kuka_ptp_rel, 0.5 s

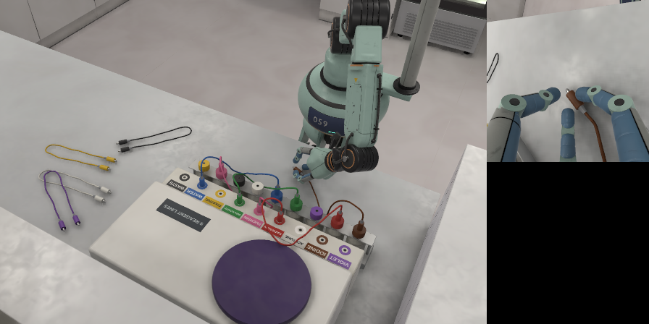R joints -24 43 97 -36 75 -24, 408 45 29, -23 -69 -68, 21 65 -73, 24, tips 0 -20 147, 18 10 147, -18 10 147. Torso joints 298. Base. Camera 1360 392 1027, -62 -35 -70, -50 86 1

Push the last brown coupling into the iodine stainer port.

PTP_REL {A1 0.10, A2 1.25, A3 -0.39, A4 -0.05, A5 -0.66, A6 0.58}
GRIP(24.1)
